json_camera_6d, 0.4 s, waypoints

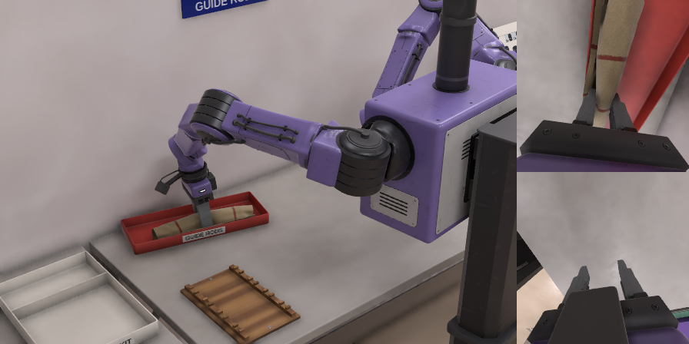R 278 68 1841, 2 89 46, -51 -38 77, 54. L -135 116 1896, 14 85 51, -39 -42 82, 27. Base. Camera 1815, -2 -89 -46
{"right": {"position": [0.278, 0.068, 1.841], "rotation": [-0.860, 0.251, -0.444, -0.510, -0.383, 0.770], "gripper": 0.054}, "left": {"position": [-0.135, 0.116, 1.896], "rotation": [-0.910, 0.312, -0.272, -0.390, -0.424, 0.818], "gripper": 0.027}, "base": [0.000, 0.000, 0.000]}

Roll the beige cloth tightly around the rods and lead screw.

{"right": {"position": [0.279, 0.068, 1.841], "rotation": [-0.860, 0.250, -0.444, -0.510, -0.383, 0.770], "gripper": 0.054}, "left": {"position": [-0.135, 0.121, 1.899], "rotation": [-0.910, 0.311, -0.273, -0.390, -0.425, 0.817], "gripper": 0.020}, "base": [0.000, 0.000, 0.000]}
